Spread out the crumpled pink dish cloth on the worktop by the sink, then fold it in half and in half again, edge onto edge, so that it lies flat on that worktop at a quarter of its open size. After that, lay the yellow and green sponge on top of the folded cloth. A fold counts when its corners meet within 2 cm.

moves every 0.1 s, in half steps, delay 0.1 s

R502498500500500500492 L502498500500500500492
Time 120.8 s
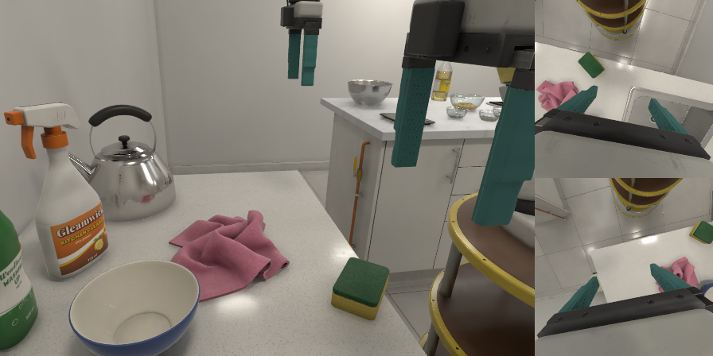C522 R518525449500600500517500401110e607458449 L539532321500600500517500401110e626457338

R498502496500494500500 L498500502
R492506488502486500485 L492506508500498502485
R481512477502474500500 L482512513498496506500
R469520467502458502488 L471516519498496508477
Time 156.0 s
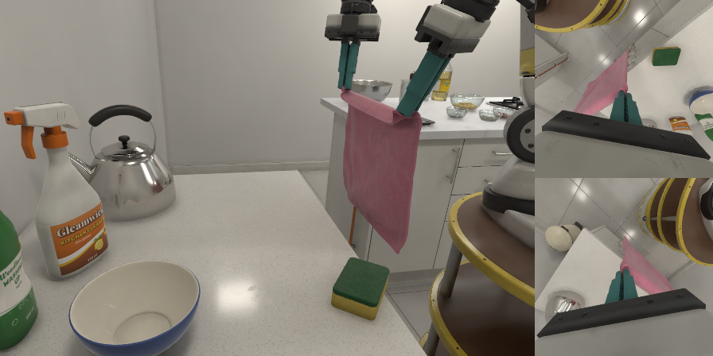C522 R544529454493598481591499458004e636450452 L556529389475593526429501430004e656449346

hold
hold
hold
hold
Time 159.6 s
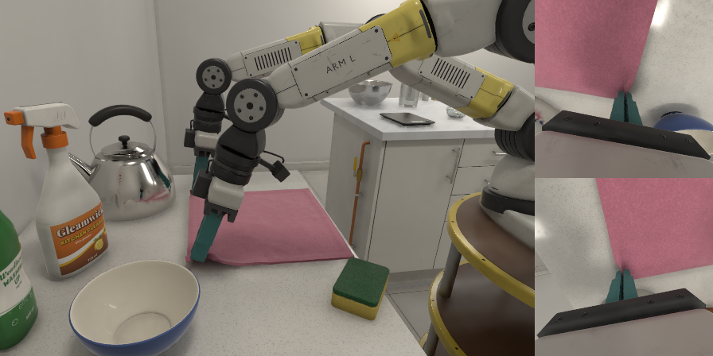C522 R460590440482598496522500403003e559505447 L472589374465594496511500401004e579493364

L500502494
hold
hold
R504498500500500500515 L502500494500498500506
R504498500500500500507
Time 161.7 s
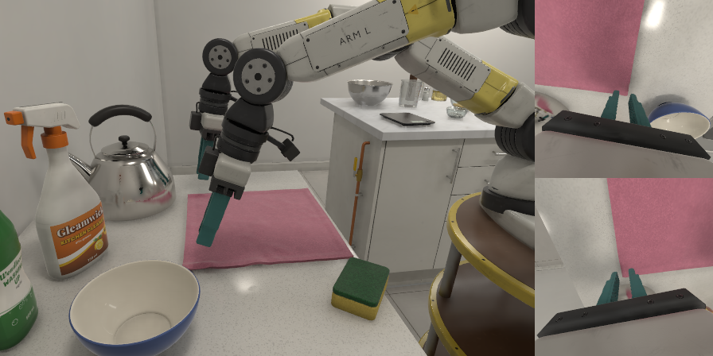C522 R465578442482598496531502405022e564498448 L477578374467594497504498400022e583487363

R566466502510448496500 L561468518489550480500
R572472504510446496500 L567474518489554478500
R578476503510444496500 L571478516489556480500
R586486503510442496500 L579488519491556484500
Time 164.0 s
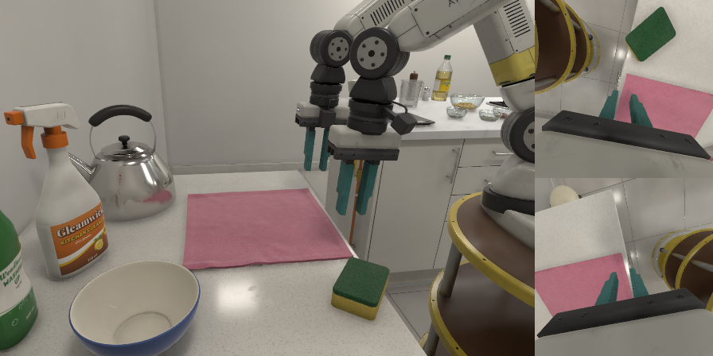C522 R530575446495600498598506518026e608461461 L540575392495600499402494482026e609463353

hold
R502510492502498500500 L500512498500502500500
R501526484 L498528498500504500500
R501544484500496500500 L498544498500504500500
R502554488e464524513 L498554498500504500500
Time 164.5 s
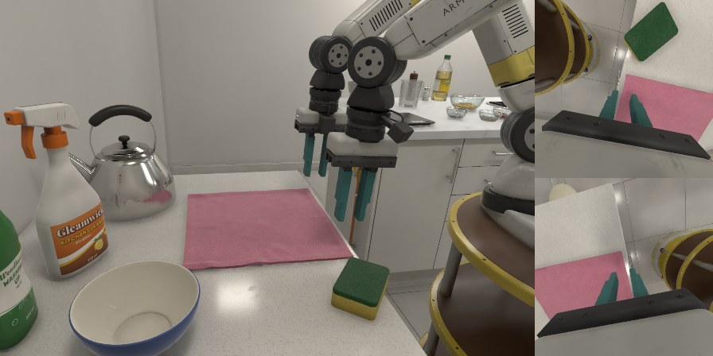C522 R530579444495600499598505519026e606462461 L539579392495600499401495484026e607464353

R502552492500498500500 L500552498
R502544496 L502544500
R502530498 L502530500
R504520500 L502520498
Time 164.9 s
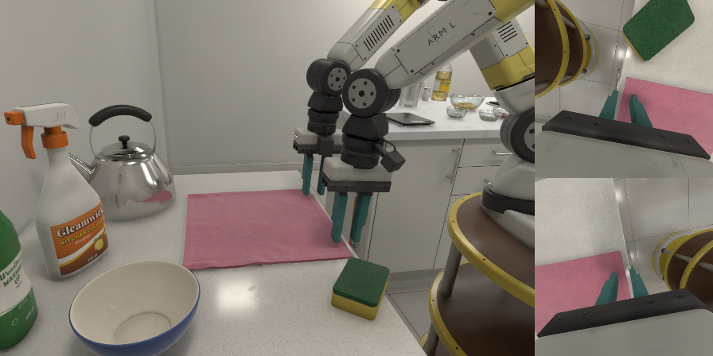C522 R530590443495600499598505520026e599466463 L539590392495600499401495486026e602468354

L502508498
R502500498 L502502498
hold
R502500498500500500492 L502500498500500500492
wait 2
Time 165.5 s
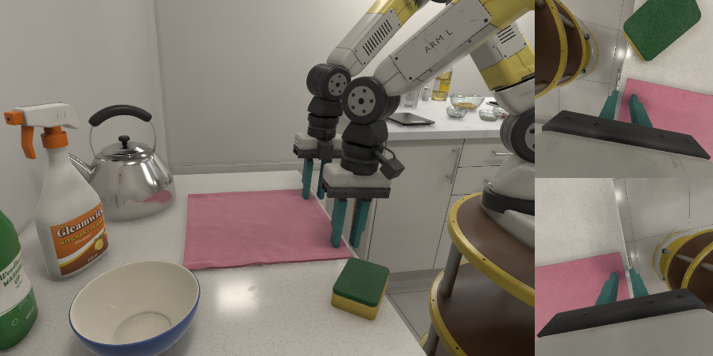C522 R530592443495600499598505520026e598467463 L539592392495600499401495486026e601469355

hold
R502500500
hold
R502500500500500500493 L502500498500500500493
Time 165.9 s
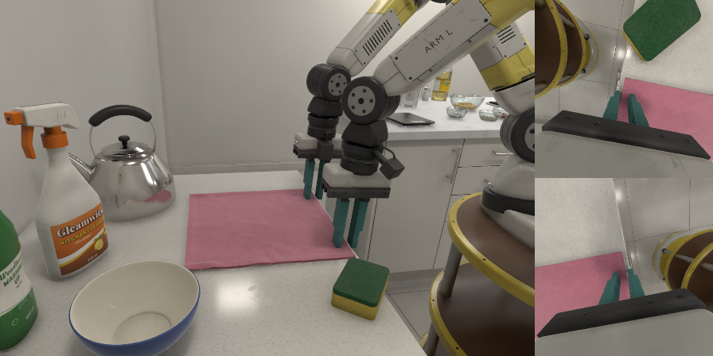C522 R530592443495600499598505520019e598467463 L539592391495600499401495486018e601469355

hold
L500500498
R500500498
R500500498500500500494 L502500500500500500494
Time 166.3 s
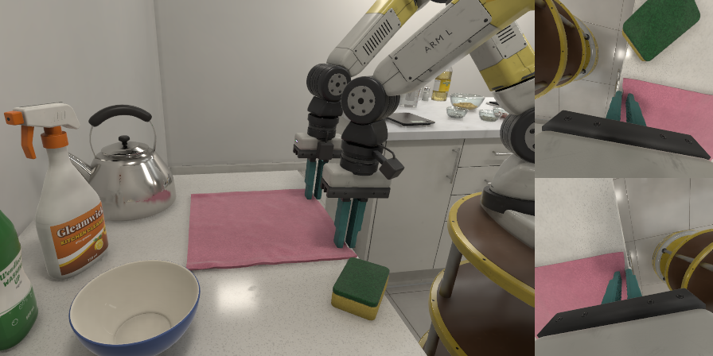C522 R530592443495600499598505520012e598467463 L538592391495600499401495486012e600469355

R500500500500500500494 L502500500500500500494
L500502498
L500502498
hold
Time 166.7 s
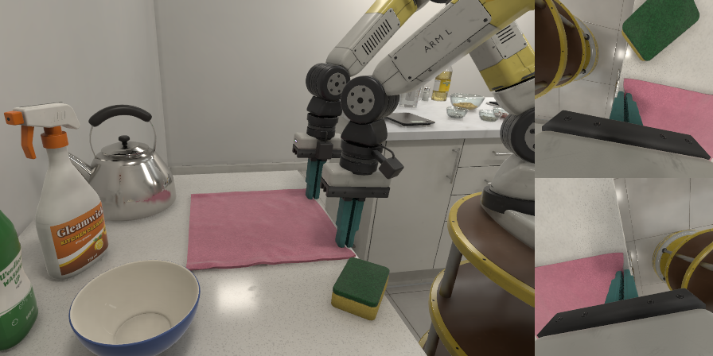C522 R529592442495600498598505520005e597467463 L538592391495600499401495486004e600469354

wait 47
R500502500 L500502498
hold
hold
hold
hold
hold
R498494498 L498494498
R494484498 L494484498
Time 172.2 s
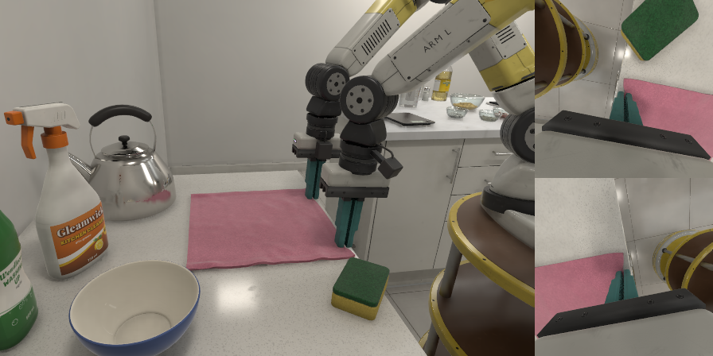C522 R529592442495600499598505520004e597467463 L538592391495600499401495486004e600469354

R486468496 L486468496
R476452495 L478452493
R462442491 L464442491500500502500
R450438488500498502500 L452438490
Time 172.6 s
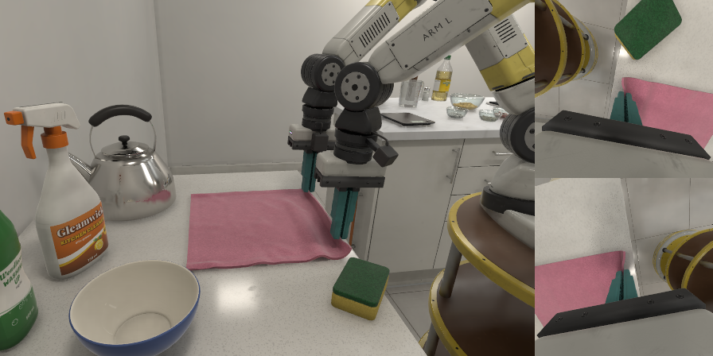C522 R524584442495600499598505520003e598466462 L533584390495600499401495486003e602468353

R440436488500498504500 L442436488500498502500
R434434486 L438436486500498504500
R433436484500498504500 L434438486500498504500
R431442484500498504500 L432442486500498504500
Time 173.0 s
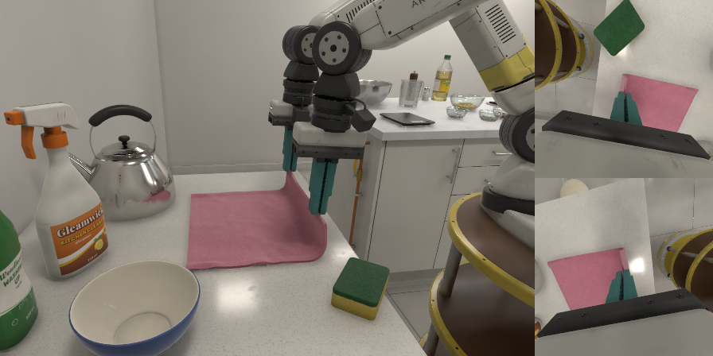C522 R512572439493600498598507521003e595468461 L522572388493600499401493485003e600470353

R425454483500498506500 L426454486500498506500
R419470483500498508500 L423470483498498508500
R417492483500500508500 L421492483498498508500
R419510483500500508500 L423510483498500508500
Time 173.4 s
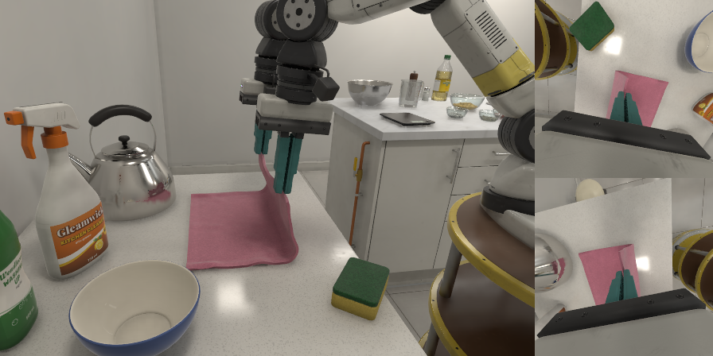C522 R493562435489599498597511523003e583476457 L503562385489599498402489483003e591478355

R424530485500498508500 L429530484500500506500
R432544486 L434544486500498506500
R436552486500498504500 L438552486
R438554486500498506500 L442554486500498506500
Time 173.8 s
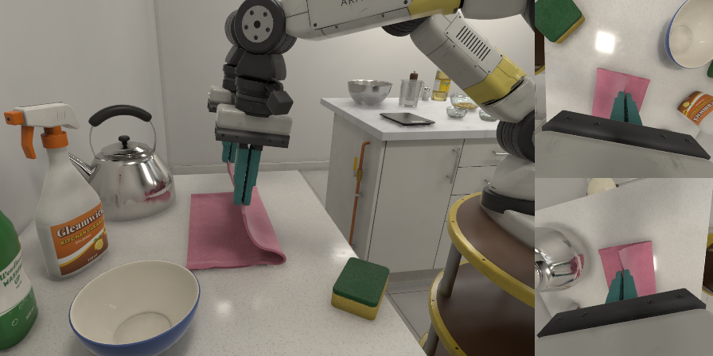C522 R478568432486599497596514523003e573486454 L489568382486599498403486483003e582488357

R446550488 L448550488
R454546490 L454544490
R462540491 L464540493
R472536493 L472538493
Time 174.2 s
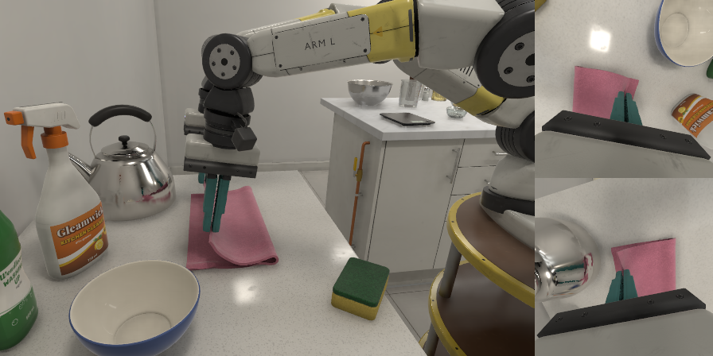C522 R465579430484599497596516524003e563500449 L477579379484599497403484482003e573502359

R478530493 L478532493
R480528493 L482528493
R486520496 L488520496
R494512498 L494514498
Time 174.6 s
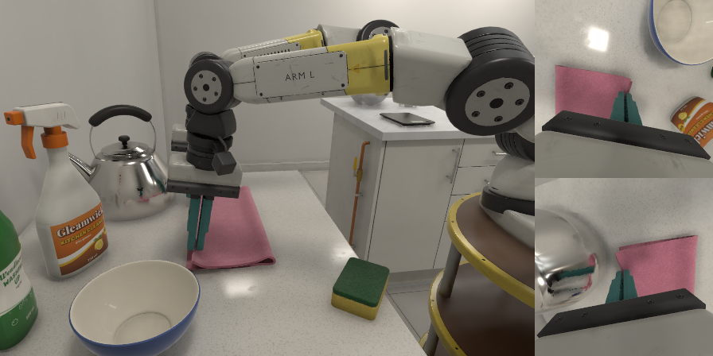C522 R459587428484599497596516524003e557510446 L471587378484599497403483482003e569513362

R500504498
L502500498
R502498498
hold
